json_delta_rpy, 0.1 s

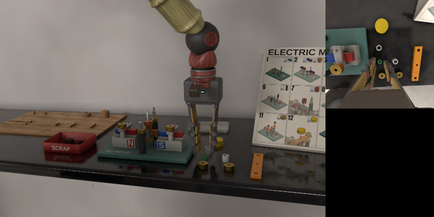R 359 -636 40, 0 0 -100, -28 -96 0, 27. Camera -516 -565 376, 97 4 -26, 3 -100 -5

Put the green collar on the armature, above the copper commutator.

{"arm": {"position": {"x": 0.1, "y": 0.4, "z": -5.8}}}
